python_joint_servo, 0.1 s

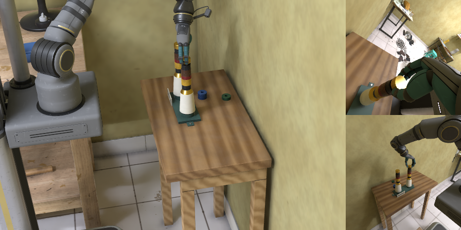R joints -51 48 -40 74 0 89 128, 476 113 230, 1 0 -100, -38 -93 0, 25, tips 13 19 104, 20 58 105, 5 57 106. Torso joints 590. Base. Camera 172 -1542 1129, 13 82 -55, 98 -18 -5
arm.servo_j([-0.891, 0.843, -0.701, 1.298, 0.000, 1.559, 2.228])
arm.gripper.move(0.025)
arm.move_thumb(0.013, 0.019, 0.104)
arm.move_index(0.020, 0.058, 0.105)
arm.move_middle(0.005, 0.057, 0.106)
torso.move(0.590)
base.move(0.000, 0.000, 0.000)

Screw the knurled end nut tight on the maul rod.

arm.servo_j([-0.711, 0.992, -0.703, 1.029, 0.273, 1.862, 2.601])
arm.gripper.move(0.011)
arm.move_thumb(0.016, 0.034, 0.101)
arm.move_index(0.019, 0.049, 0.103)
arm.move_middle(0.005, 0.050, 0.103)
